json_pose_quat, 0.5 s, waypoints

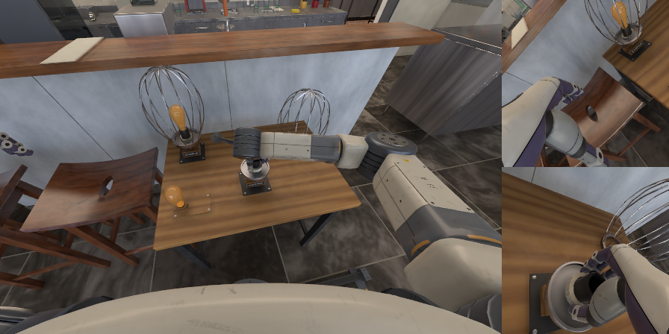R 532 -23 118, 0 1 -100, 92 -39 -1, 47, tips 15 14 124, 22 76 125, 4 77 125, -13 68 121, -27 71 109. L 338 494 337, 0 0 -100, -100 0 0, 96, tips 15 12 123, 21 -106 124, 4 -106 125, -13 -107 122, -28 -104 102. Base. Head -1 51. Camera 126 -2 601, 63 -1 -78, -2 -100 0
{"right": {"position": [0.532, -0.023, 0.118], "rotation": [0.007, -0.832, -0.554, -0.002], "gripper": 0.047, "thumb": [0.015, 0.014, 0.124], "index": [0.022, 0.076, 0.125], "middle": [0.004, 0.077, 0.125], "ring": [-0.013, 0.068, 0.121], "little": [-0.027, 0.071, 0.109]}, "left": {"position": [0.338, 0.494, 0.337], "rotation": [0.000, -0.707, 0.707, 0.000], "gripper": 0.096, "thumb": [0.015, 0.012, 0.123], "index": [0.021, -0.106, 0.124], "middle": [0.004, -0.106, 0.125], "ring": [-0.013, -0.107, 0.122], "little": [-0.028, -0.104, 0.102]}, "base": [0.000, 0.000, 0.000], "head": [-0.022, 0.891]}

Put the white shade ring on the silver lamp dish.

{"right": {"position": [0.533, -0.028, 0.116], "rotation": [0.001, -0.999, -0.043, 0.002], "gripper": 0.032, "thumb": [0.015, 0.038, 0.120], "index": [0.020, 0.062, 0.124], "middle": [0.004, 0.067, 0.124], "ring": [-0.013, 0.067, 0.121]}, "left": {"position": [0.338, 0.495, 0.337]}, "base": [0.000, 0.000, 0.001]}
